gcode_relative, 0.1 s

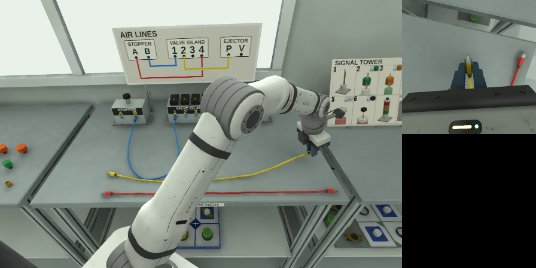R 675 -265 77, 22 -20 -95, -68 -73 0, 13. Base. Camera -14 -224 648, 65 41 -64, 51 -86 -4

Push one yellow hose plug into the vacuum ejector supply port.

G91 G1 X4.6 Y15.8 Z1.0 A-0.1 B0.1 C3.8 S0.4
